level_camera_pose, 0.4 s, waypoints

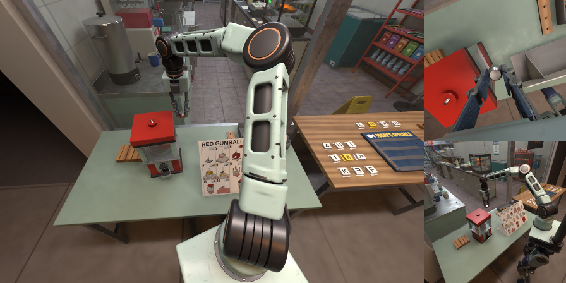R -140 474 593, 0 100 1, 100 0 1, 28. Base. Camera 824, 0 75 66, 100 0 0
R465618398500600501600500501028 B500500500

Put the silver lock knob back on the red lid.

R442605391500600500593500538000
